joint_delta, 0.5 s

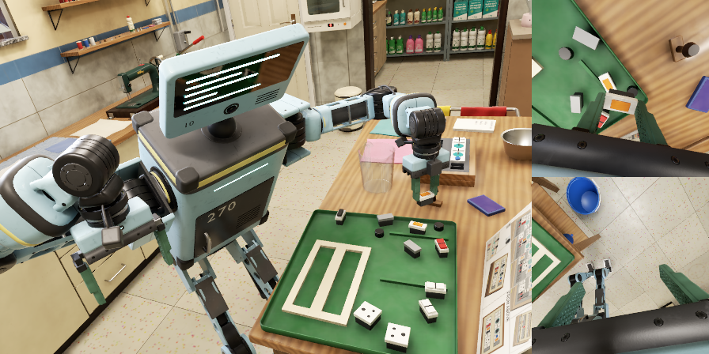R joints 164 68 -96 111 -60 115 -130, 380 -359 337, 0 0 -100, 0 -100 0, 110. L joints 112 78 -74 116 92 -97 16, 432 407 127, 1 0 -100, 37 93 0, 44. Torso joints 366. Base. Camera 947 -443 757, -73 49 -48, 62 77 -16

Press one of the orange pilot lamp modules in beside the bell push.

L463633522406501521119490 B500500500
